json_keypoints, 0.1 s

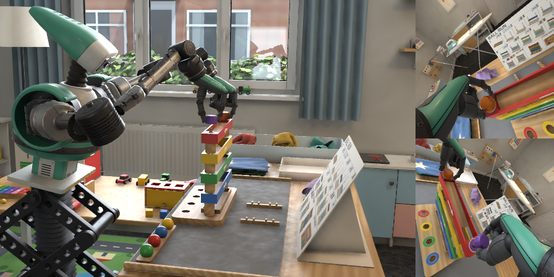R 526 -95 335, 0 0 -100, 82 57 0, 18, tips 15 24 124, 15 68 126, 7 45 63, -10 43 56, -22 42 51. L 536 184 309, 0 1 -100, -100 -9 0, 12, tips -6 -28 124, 34 -65 125, 7 -45 70, -10 -42 62, -22 -41 56. Base. Camera 730 -1541 549, -14 97 -19, 99 15 1
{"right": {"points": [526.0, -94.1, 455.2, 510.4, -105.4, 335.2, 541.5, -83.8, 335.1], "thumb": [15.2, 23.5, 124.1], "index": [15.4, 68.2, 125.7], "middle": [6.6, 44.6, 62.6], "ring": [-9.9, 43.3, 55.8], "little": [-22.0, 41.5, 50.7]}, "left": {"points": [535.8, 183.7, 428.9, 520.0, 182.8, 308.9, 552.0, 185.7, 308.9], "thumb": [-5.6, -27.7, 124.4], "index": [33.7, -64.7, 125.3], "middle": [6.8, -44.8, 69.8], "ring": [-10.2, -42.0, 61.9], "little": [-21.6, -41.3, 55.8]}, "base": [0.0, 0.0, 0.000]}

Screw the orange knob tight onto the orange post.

{"right": {"points": [525.6, -94.3, 455.4, 516.4, -101.2, 335.4, 535.0, -88.3, 335.4], "thumb": [15.4, 32.0, 122.7], "index": [16.4, 59.2, 123.3], "middle": [6.6, 44.6, 62.5], "ring": [-10.0, 43.5, 55.8], "little": [-21.6, 41.5, 50.7]}, "left": {"points": [535.5, 183.3, 429.1, 513.4, 182.0, 309.1, 558.0, 185.9, 309.2], "thumb": [10.8, -18.5, 123.9], "index": [19.2, -73.5, 125.3], "middle": [6.8, -44.8, 69.5], "ring": [-10.3, -42.0, 61.9], "little": [-21.4, -41.3, 55.9]}, "base": [0.1, 0.0, 0.000]}
